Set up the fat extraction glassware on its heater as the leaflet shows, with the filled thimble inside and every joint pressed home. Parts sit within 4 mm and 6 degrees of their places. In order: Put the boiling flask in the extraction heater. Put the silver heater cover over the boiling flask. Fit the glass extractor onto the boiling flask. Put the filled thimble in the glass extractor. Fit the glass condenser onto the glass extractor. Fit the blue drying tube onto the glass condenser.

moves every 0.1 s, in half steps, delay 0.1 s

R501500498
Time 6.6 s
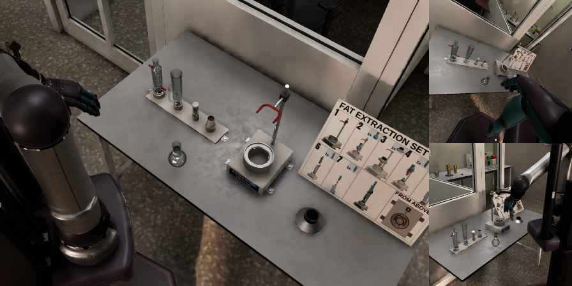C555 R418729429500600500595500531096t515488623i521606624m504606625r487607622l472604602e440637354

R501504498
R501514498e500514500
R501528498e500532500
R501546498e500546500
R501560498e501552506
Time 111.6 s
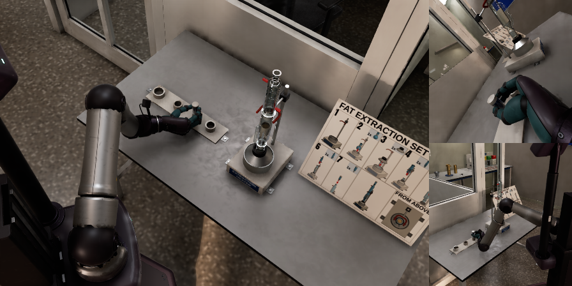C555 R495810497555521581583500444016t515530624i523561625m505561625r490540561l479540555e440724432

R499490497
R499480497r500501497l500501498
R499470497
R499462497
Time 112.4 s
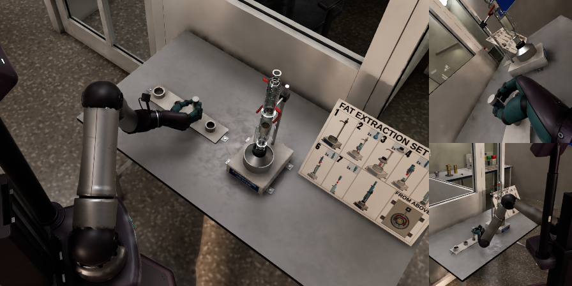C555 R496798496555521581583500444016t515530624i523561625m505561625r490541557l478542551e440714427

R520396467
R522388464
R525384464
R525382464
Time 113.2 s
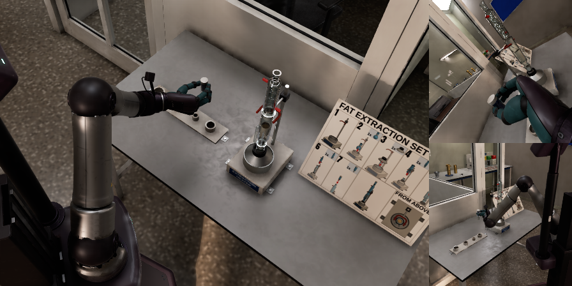C555 R503764486555521581583500444016t515530624i523561625m505561625r490542556l478542551e443689406

R523382462
R522382464t502530488r500501500
R523382462
R523382462
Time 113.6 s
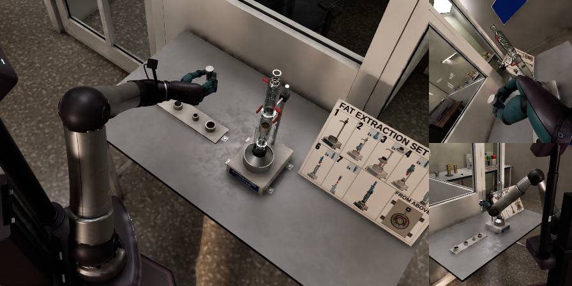C555 R507742479555521581583500444016t515530624i523561625m505561625r490543556l478542551e443677387

R523382462
R523384462
R525386464
R530388462
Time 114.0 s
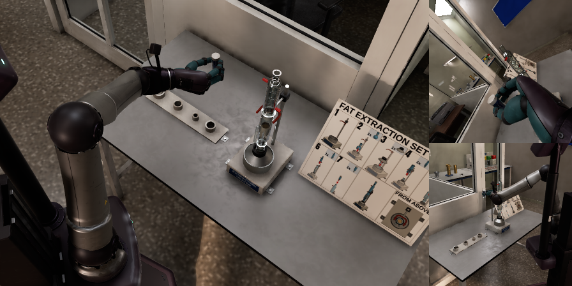C555 R511723473555521581583500444016t515530624i523561625m505561625r490543556l478542551e443672372

R540390459
R548396458
R559402455
R567408454
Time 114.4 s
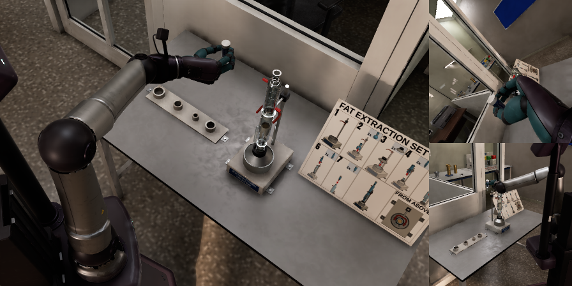C555 R519706467555521581583500444016t514530624i523561625m505561625r490543556l478542551e442670361

R573412453
R574416451
R571426452
R567440451
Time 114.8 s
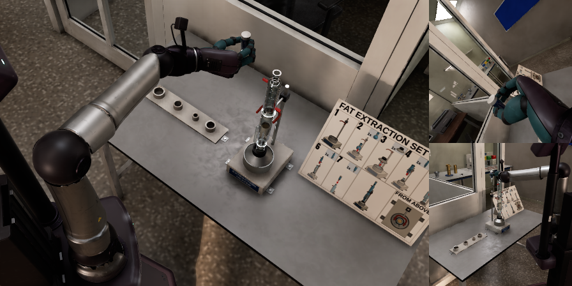C555 R530693460555521581583500444016t514530624i523561625m505561625r490543556l478542551e441670356

R564460452
R560480451
R557494454
R553502456
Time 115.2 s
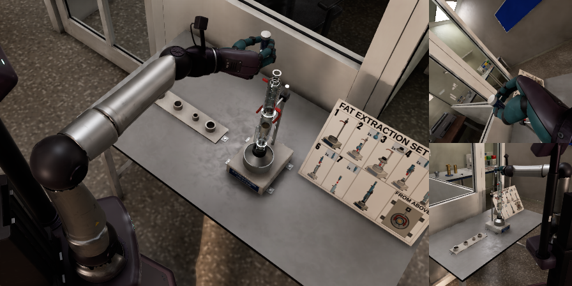C555 R542687452555521581583500444016t514530624i523561625m505561625r490543556l478542551e441670353

R547506459
R534510467
R522510478
R511508488
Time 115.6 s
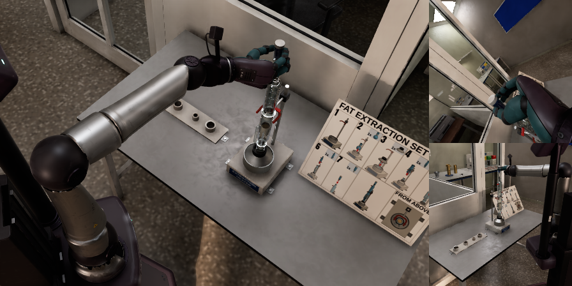C555 R548689447555521581583500444016t514530624i523561625m505561625r490543556l478542551e441670353

hold
hold
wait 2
R498500496
R499500494
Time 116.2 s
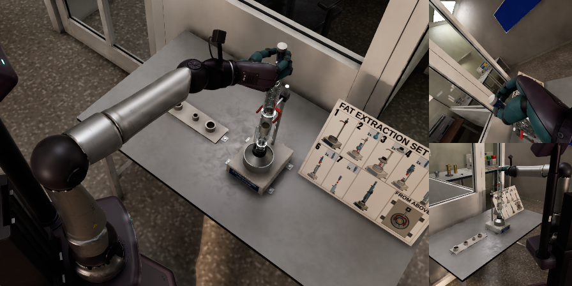C555 R549690446555521581583500444016t514530624i523561625m505561625r490543556l478542551e441670353

R500502493
R500504493501500503500
R500508493
R499510494
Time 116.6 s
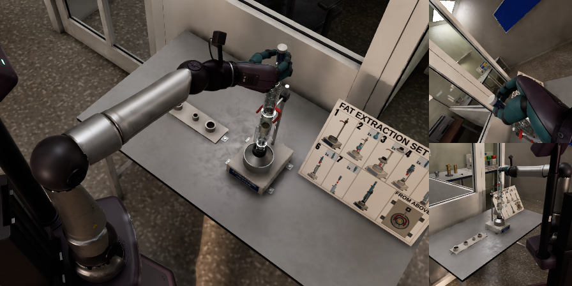C555 R549690446555521581583501444016t514530624i523561625m505561625r490543556l478542551e441670353

R498510496
R499508497
R499508497
hold
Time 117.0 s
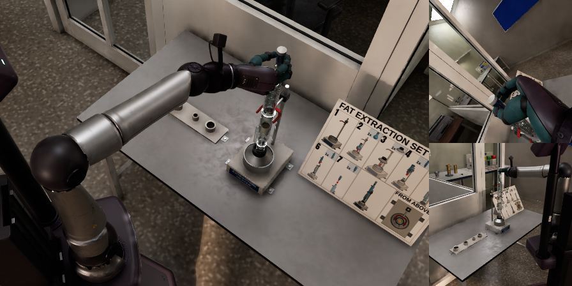C555 R549692446555521581583501444016t514530624i523561625m505561625r490543556l478542551e441670353

hold
R498500496
hold
hold
Ri498483494m500488495
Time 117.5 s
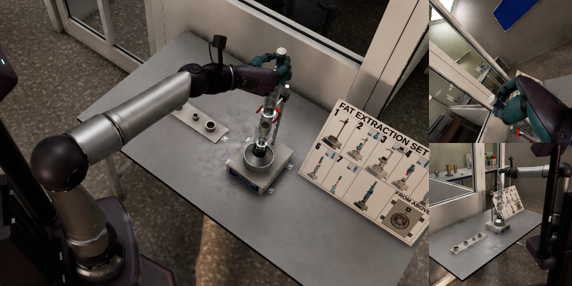C555 R549693446555521581583501444016t514530624i523561625m505561625r490543556l478542551e441670353

hold
hold
R499500497
hold
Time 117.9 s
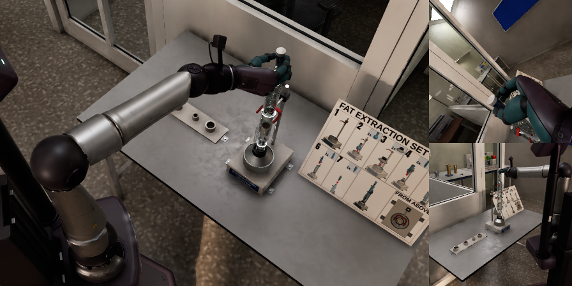C555 R549693446555521581583501444016t514530624i524560626m506561625r490543556l478542551e441670353

R498504499
R498508499
R498512499
R498514499
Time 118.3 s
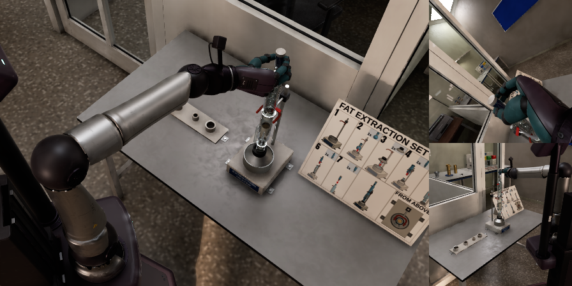C555 R549694446555521581583501444016t514530624i524560626m506561625r490543556l478542551e441670354

R498514499
R499512497
R499508497
hold
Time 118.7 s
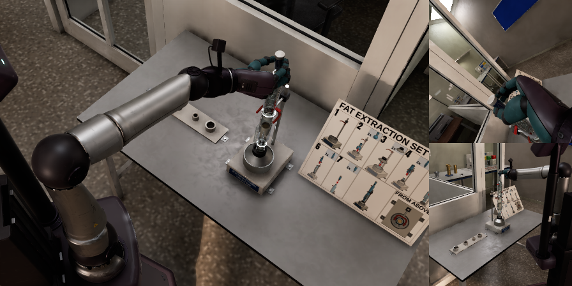C555 R549696446555521581583501444016t514530624i524560626m506561625r490543556l478542551e441670354

R499502497
hold
Rt505530488i497484493m500487494
hold
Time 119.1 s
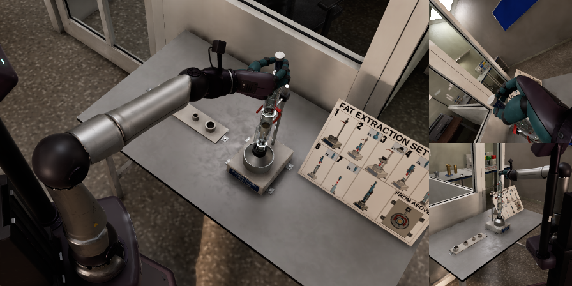C555 R549697446555521581583501444016t514530624i524560626m506561625r490543556l478542551e442670354

hold
hold
hold
R499502497
R499504497
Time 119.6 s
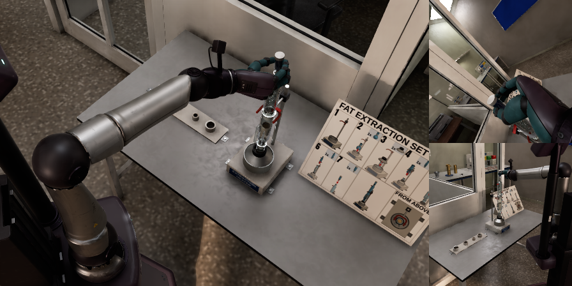C555 R549697446555521581583501444016t514530624i524560625m507561625r490543556l478542551e441670354

R499506497
R499508497
R499510497
R499510497
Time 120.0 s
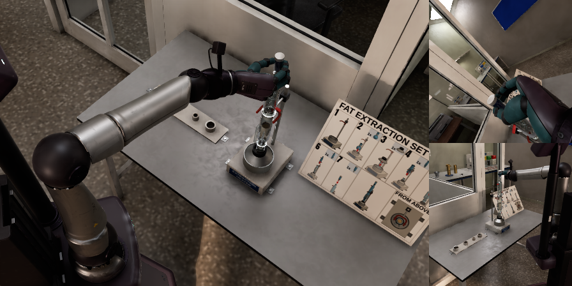C555 R549698446555521581583501444016t515530624i524561625m507561625r490543556l478542551e442670355

R499512497
R499512497
hold
R501512498
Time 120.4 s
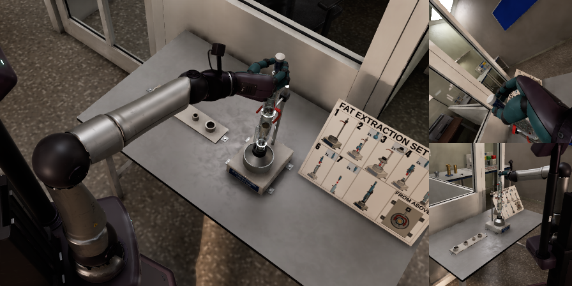C555 R549698446555521581583501444016t517530624i525561625m507561625r490543556l478542551e442670355

hold
hold
R500512500
hold
Ri496483493m499489495
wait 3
R500514500
R500516500
hold
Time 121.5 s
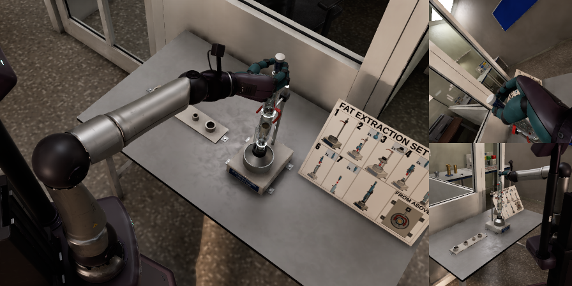C555 R549698446555520581583501444016t517530624i524561625m507561625r490543556l478542551e442670355

hold
R502516501
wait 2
Rt500530487
R502514501
R502512501
R502508501
R500502500
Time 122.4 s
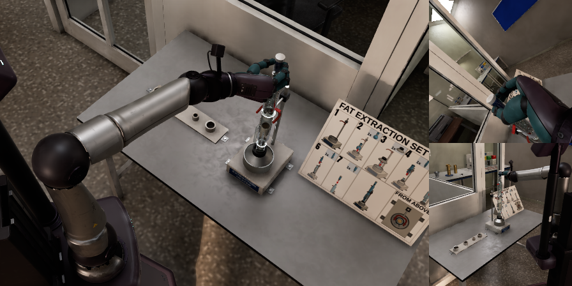C555 R549699446555520581583501444016t517530624i524561625m507561625r490543556l478542551e442670355

R500498500
R500494500
R500492500
R498492499
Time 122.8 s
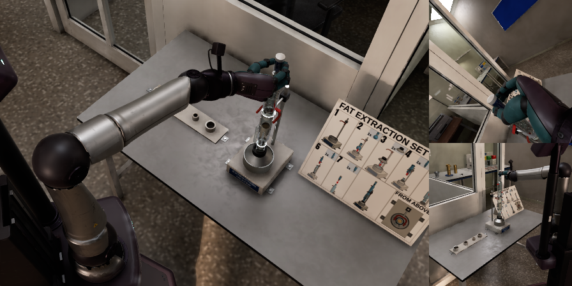C555 R549698446555521581583501444016t516530624i523561625m507561625r490543556l478542551e442670354

hold
R498492496
hold
hold
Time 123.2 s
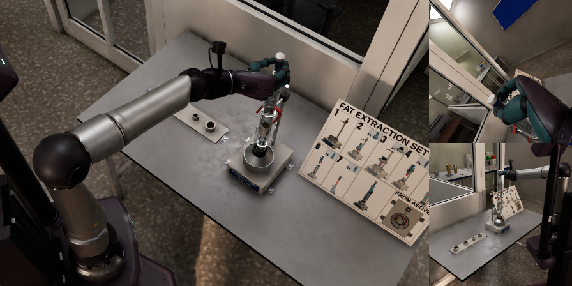C555 R549698446555522581583502444016t515530624i523561625m507561625r490543556l478542551e442670354

hold
hold
R499498497
R499502497
R499504497
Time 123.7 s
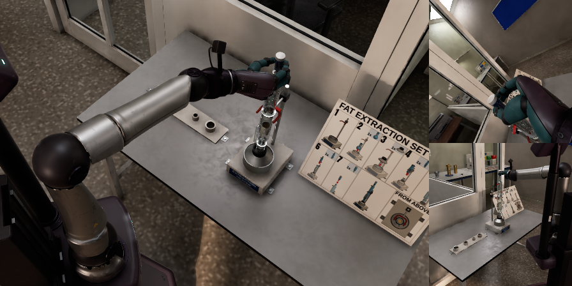C555 R549697446555522581583502444016t515530624i523561625m507561625r490543556l478542551e442670354

R498508496
R498510496
R498512496
R499514497
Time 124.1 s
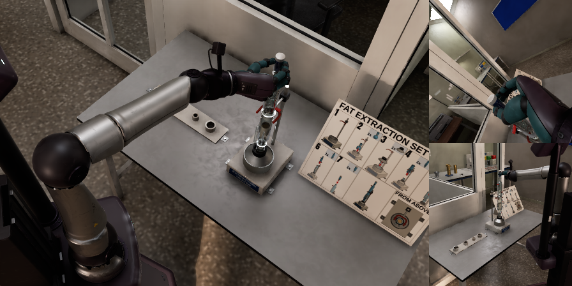C555 R549698446555521581583501444016t516530624i523561625m507561625r490543556l478542551e442670355

hold
R500514500
Rt500529488
hold
hold
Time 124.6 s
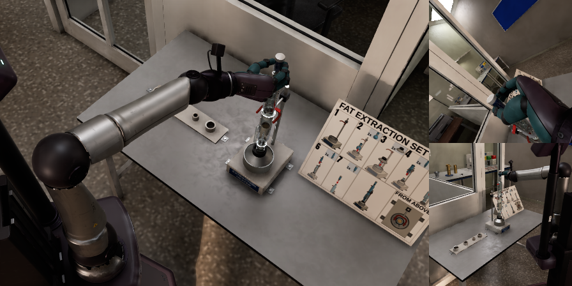C555 R549698446555520581583501444016t516530624i524561625m507561625r490543556l478542551e442670355

R500510500
R500506500
R501502498
R501500498t499522492i498487495m499491497
R501500498t500508498i499495499m500497499
Rt501499500i500501500m500501500
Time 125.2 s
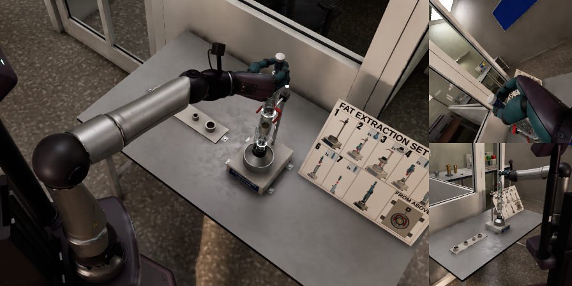C555 R549698446555521581583501444016t516530624i523561625m507561625r490543556l478542551e442670354

Rt501497500i500503500m500503500
Rt500496500i500505500m500505500
Rt499495500i500507500m500507500r500498503l500499504
Rt499497500i500505500m500505500r500498506l500499503
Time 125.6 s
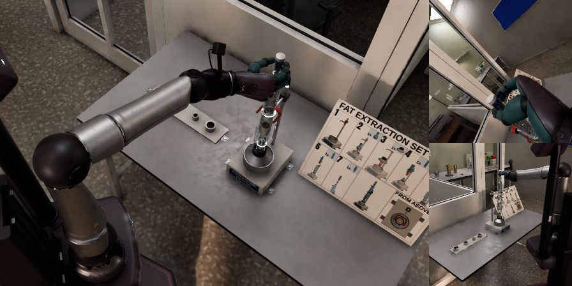C555 R549698446555521581583501444022t516527624i524565626m507564625r490543556l478542551e442670355

Rt499499500r500499504l501498506
Rt499495500i500505499m499505500r500500502l501499503
Rt499489500i500511499m499511500r500500502
Ri500510500l500500502
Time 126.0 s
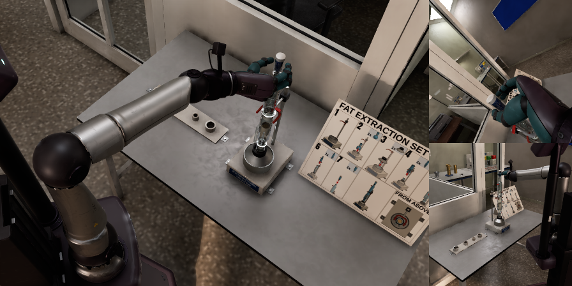C555 R549698446555521581583501444031t515524624i524570625m507570625r490541561l479540556e442670355

Rr500500502
Rr500500502
Rr500500502l500500502
Rr500500502
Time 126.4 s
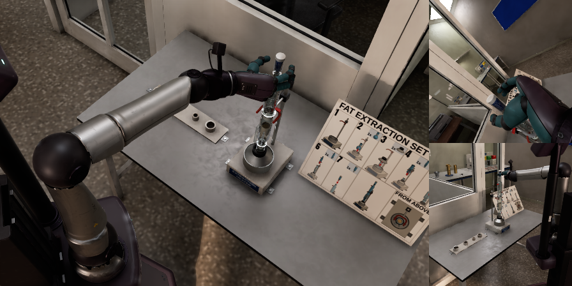C555 R549698446555521581583501444051t515513624i524580625m506580625r490541564l478540558e442670355

hold
Rr500499501
Rr500499501
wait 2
R496498495
R494498491t500497500i500503500m500503500
R486498481
R477498470t500495500i500506500m500506500
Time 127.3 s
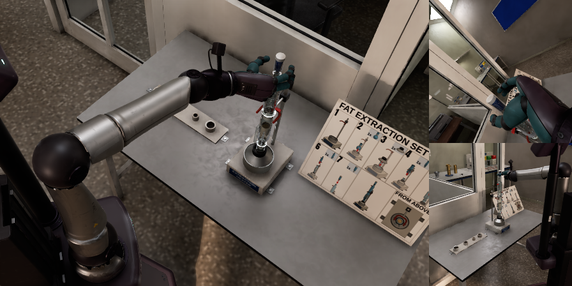C555 R549698445555521581583501444054t515512624i524581625m506581625r490540566l478540559e441670353

R469498457t500496500
R461498450t500495500i500505500m500505500
R456500447t500495500i500505500m500505500
R453502449t501495500i500505500m500505500e475506433
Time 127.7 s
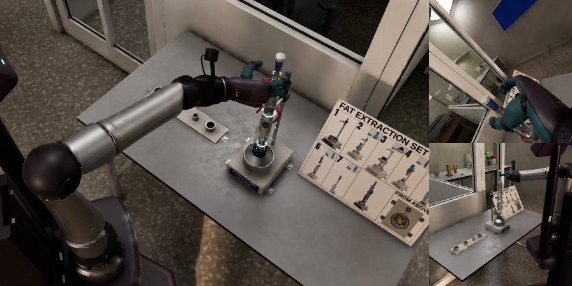C555 R545698440555521581583501444063t514508624i524586625m506586625r490540566l478540559e438670348

R444508458t501494500i500505500m500505500
R436516469i500504500m500504500
R427526482t500494500i500506500m500506500
R418532493t500495500
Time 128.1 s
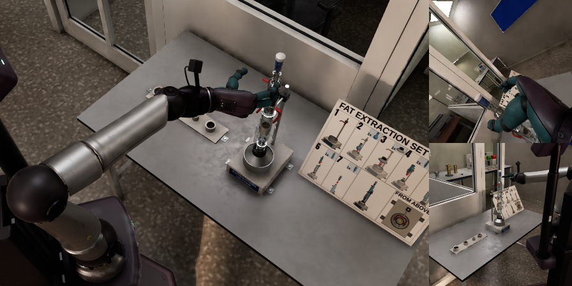C555 R534700433555521581583501444077t515501624i524593626m506593625r490540566l478540559e434671335

R412536498t500493500i500506500m500506500
R409538499i500504500m500505500
R411538500t500494499i500506499m500506500
R413536500t500496499m500505500
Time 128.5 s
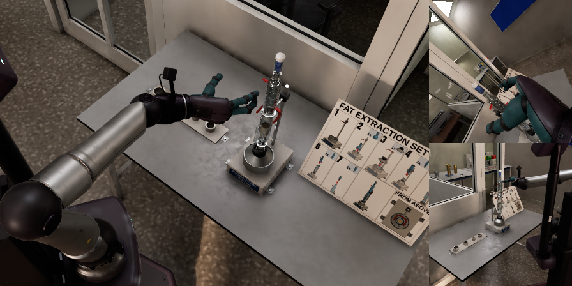C555 R520706432555521581583501444092t515493624i524600625m506600625r490540566l478540559e433673329

R421534500t500495499i500505499m500506500
R433530499m500504500
R454522500
R471514500
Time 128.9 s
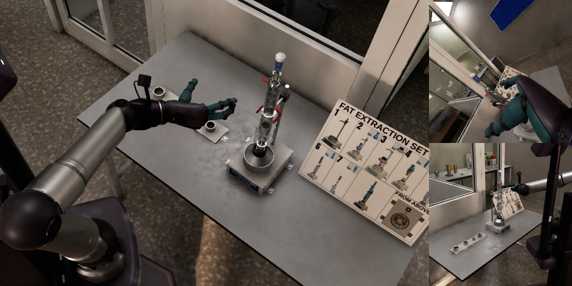C555 R507712432555521581583501444096t515488623i524606624m506606625r490540566l478540559e433673327

hold
hold
hold
hold
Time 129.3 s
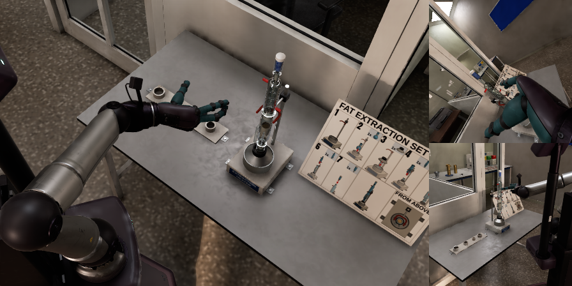C555 R504713433555521581583501444096t515488623i524606624m506606625r490540566l478540559e433673327

hold
hold
R501500498
R503500499
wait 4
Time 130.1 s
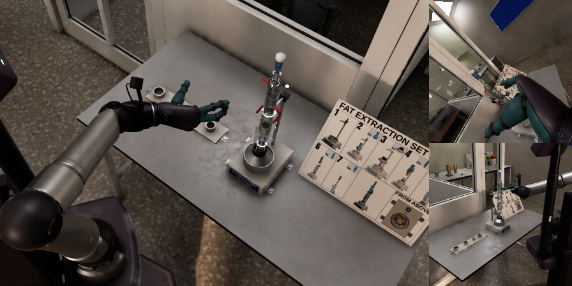C555 R505713433555521581583501444096t515488623i524606624m506606625r490540566l478540559e433673327

hold
hold
hold
hold
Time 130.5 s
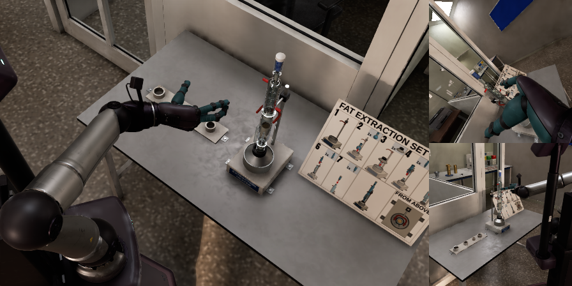C555 R505713433555521581583501444096t515488623i524606624m506606625r490540566l478540559e433673327

hold
hold
hold
hold
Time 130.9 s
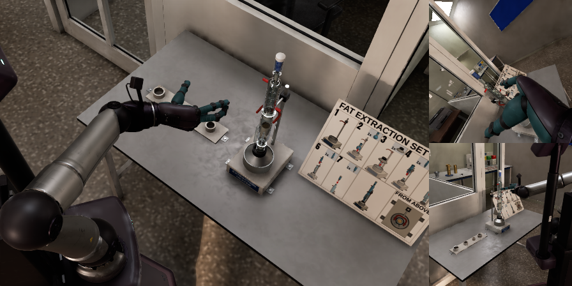C555 R505713433555521581583501444096t515488623i524606624m506606625r490540566l478540559e433673327

done
